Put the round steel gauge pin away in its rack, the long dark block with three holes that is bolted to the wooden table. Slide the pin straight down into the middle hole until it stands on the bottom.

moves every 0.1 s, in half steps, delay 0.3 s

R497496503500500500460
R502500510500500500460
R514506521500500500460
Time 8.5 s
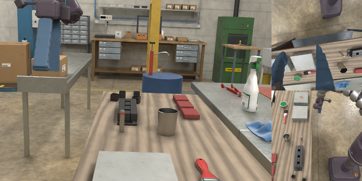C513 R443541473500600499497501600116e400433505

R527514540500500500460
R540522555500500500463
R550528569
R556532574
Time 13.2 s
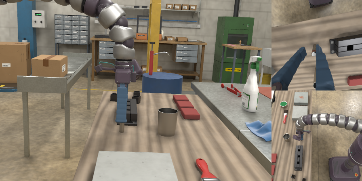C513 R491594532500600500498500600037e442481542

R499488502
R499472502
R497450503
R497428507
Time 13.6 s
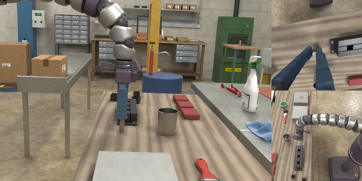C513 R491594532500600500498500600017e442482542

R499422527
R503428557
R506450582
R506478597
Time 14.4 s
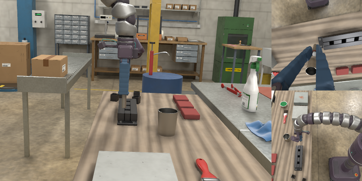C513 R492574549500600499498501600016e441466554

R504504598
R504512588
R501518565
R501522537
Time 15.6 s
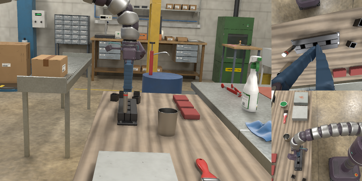C513 R495580587500600500498500600000e443473578

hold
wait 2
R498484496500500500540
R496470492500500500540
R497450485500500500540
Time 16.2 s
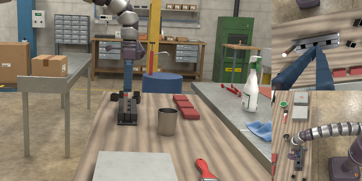C513 R495580587500600500498500600000e443473578

R496438476500500500536
R496432461
R495436445
R495452429
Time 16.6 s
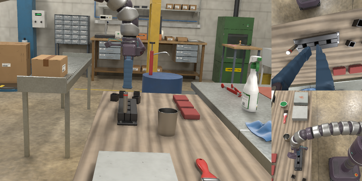C513 R494574585500600500498500600033e442468577

R493476420
R493500425
R495516439
R496524463
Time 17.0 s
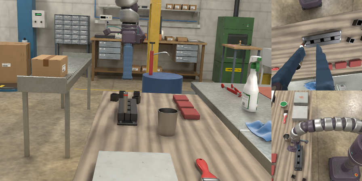C513 R494561574501600500498500600049e439458570

R496520486
R498508499
hold
R500496500
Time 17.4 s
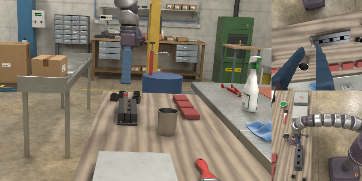C513 R493565560499600501498499600049e440460561

hold
R497498500
R499510502
R500526500
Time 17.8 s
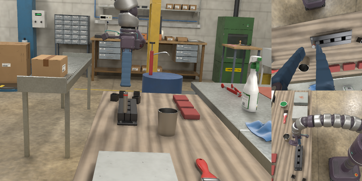C513 R493566560500600500498500600049e440461561

R500538497500500497500
R500542497
R497540497
R497536497
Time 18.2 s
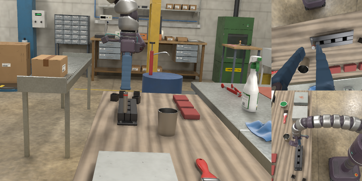C513 R494571560500600500498500600049e441463561

R497530497
R497524497
R497514497
hold
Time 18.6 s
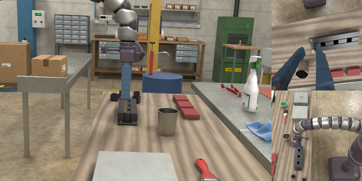C513 R494580559500600500498500600049e442469560

hold
hold
hold
hold
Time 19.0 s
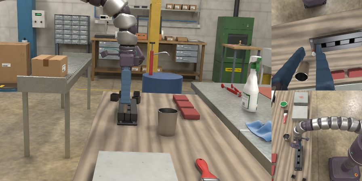C513 R494583559501600500498500600049e442472560

hold
R499496502
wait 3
R497498500500498500460
R497498500500498500460
R499496502500500500460
R499496502500500500472
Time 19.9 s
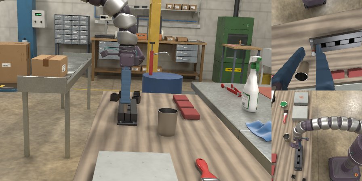C513 R494583559501600500498500600049e442472560

hold
R497496500
R497490503
R499478507
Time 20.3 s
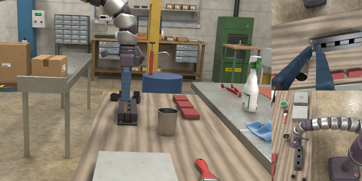C513 R494583559501600500497500600017e443472560

R500470523
R501470547
R503480569499500502500
R506492585
R508500586
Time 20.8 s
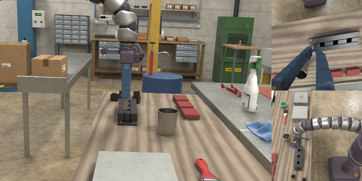C513 R494579561501600500497500600016e442469561

R503504577
R501506557503500500500
R502508535
R502508517
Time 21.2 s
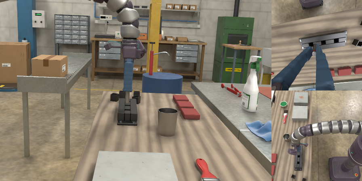C513 R495578578500600499497501600016e443471573

R499504507
hold
R498496499
hold
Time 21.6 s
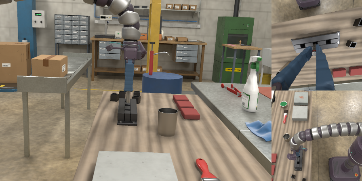C513 R496580587499600500497500600016e444474578

hold
hold
R498496499
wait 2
R496500499
R496506499
R496512499
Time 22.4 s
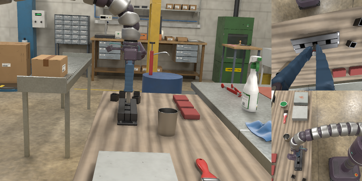C513 R496580587500600500497500600016e444474578

R497518500
R497522500
R498526499
R498526499
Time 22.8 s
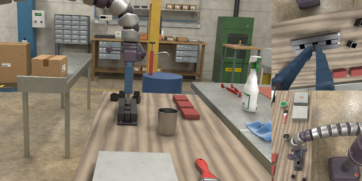C513 R495582587500600500497500600016e444475578

R498522499
R497516500
R497510500
hold
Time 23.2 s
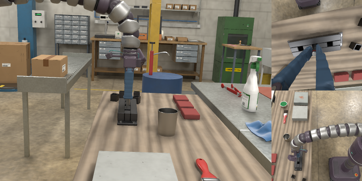C513 R495589587499600500497500600016e445481578

hold
R499498502500500500540
R499496504500500500540
R499494507500500500540
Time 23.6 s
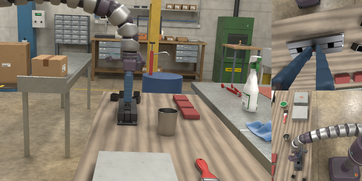C513 R495592587500600500497500600016e445482578

R499490507500500500540
R497480503500500500540
R496466502500500500540
R497446503500500500532
